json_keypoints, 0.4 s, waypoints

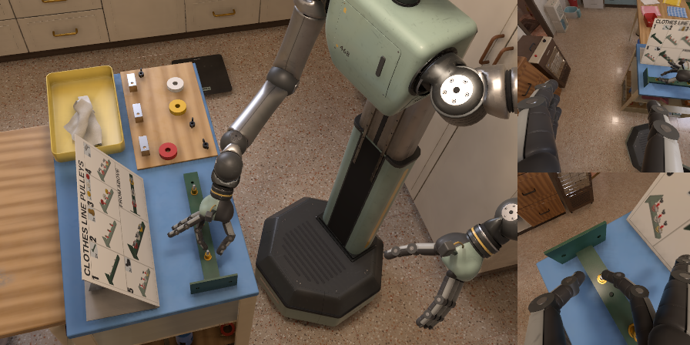R 582 30 87, 52 38 -76, 65 -76 6, 24, tips 0 -38 145, 23 101 130, 0 4 146, -23 103 129. L 393 475 467, 72 -15 -68, -27 -96 -7, 126, tips 0 76 145, 23 -74 147, 0 -74 147, -23 -74 147. Base. Camera 912 602 1431, -36 -43 -83, -82 56 7
{"right": {"points": [519.6, -15.7, 177.8, 568.1, 47.1, 85.2, 596.6, 13.7, 87.8], "thumb": [0.0, -37.7, 145.1], "index": [23.0, 101.2, 130.5], "middle": [0.0, 4.0, 146.3], "ring": [-23.0, 102.6, 129.2]}, "left": {"points": [306.7, 493.0, 548.4, 373.1, 405.1, 461.3, 412.4, 545.4, 472.2], "thumb": [0.0, 75.8, 144.9], "index": [23.0, -74.1, 146.5], "middle": [0.0, -74.1, 146.5], "ring": [-23.0, -74.1, 146.5]}, "base": [0.0, 0.0, 0.000]}

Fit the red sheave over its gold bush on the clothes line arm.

{"right": {"points": [518.9, -16.2, 177.1, 569.8, 44.1, 84.9, 593.8, 15.9, 87.1], "thumb": [0.0, -30.5, 145.1], "index": [23.0, 103.1, 129.4], "middle": [0.0, 3.7, 146.3], "ring": [-23.0, 102.8, 129.6]}, "left": {"points": [306.5, 492.7, 548.7, 372.9, 404.8, 461.5, 412.2, 545.0, 472.5]}}
